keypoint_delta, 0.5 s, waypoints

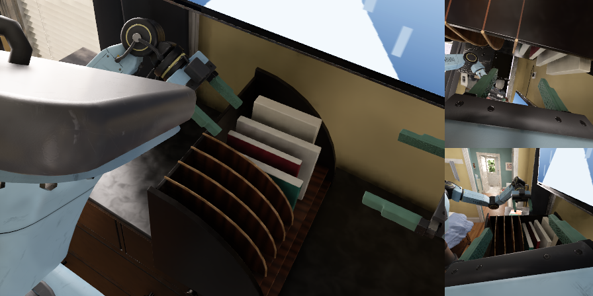R 270 407 376, -79 12 60, 56 -27 78, 110. L 45 506 584, 77 51 -39, 46 -2 89, 80. Camera 1812, 6 71 70, 100 -8 0

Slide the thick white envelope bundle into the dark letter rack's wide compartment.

R500500500 L475499481513499524484500472
